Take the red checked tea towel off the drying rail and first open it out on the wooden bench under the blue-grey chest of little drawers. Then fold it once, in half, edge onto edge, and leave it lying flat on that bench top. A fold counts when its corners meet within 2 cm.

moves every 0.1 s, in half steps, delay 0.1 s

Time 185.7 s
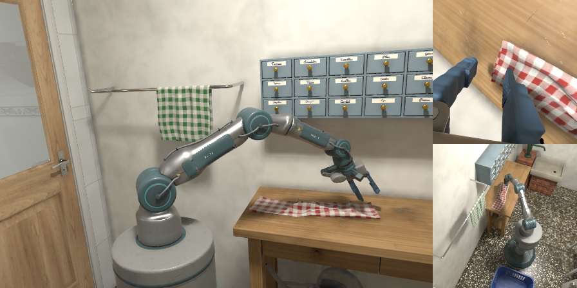C514 R641648557545589505411544514052e528553526

hold
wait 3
R498496502
hold
hold
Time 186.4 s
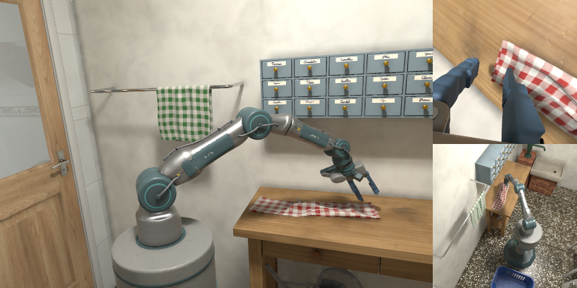C514 R641648557545589505411544514049e528553527

hold
R504504508498496496500
R517512517496488492494
R536526536491476486500
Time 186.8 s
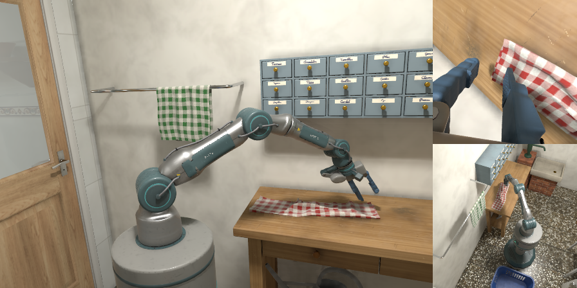C514 R642648558547588506412546512049e528554527

R548536548487468481492
R548544550487468479500
R540544542491474480500
R523538523495484488500
